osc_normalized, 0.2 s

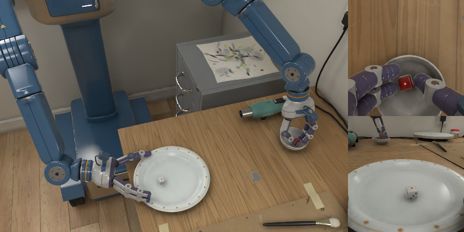R 668 97 32, 26 96 -15, 97 -25 8, 126, tips 0 -75 146, 12 74 147, -12 74 147. L 681 571 38, 30 10 -95, -2 -99 -12, 16, tips 0 17 145, 12 -15 146, -12 -17 147. Camera 1182 30 823, -65 19 -73, 28 96 0

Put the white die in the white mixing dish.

[0.000, 0.000, 0.000, 0.000, 0.000, 0.000, -1.00, 0.000, 0.000, 0.000, 0.000, 0.000, 0.000, 0.000, 0.000, 0.000, -0.001, -0.037, 0.152, 0.000, 0.000, 0.000, 0.72, 0.000, 0.000, 0.000, 0.000, 0.000, 0.000, 0.000, 0.000, 0.000]
